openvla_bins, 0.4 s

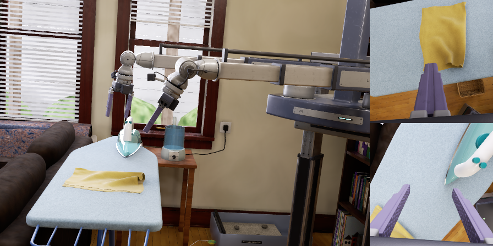R -284 -36 1850, -22 95 21, 82 7 56, 74. L -125 19 1459, -54 83 15, 1 -17 99, 0. Camera 1373, 8 -98 -17

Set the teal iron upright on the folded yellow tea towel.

143 120 189 116 182 124 235 132 128 130 128 128 128 0
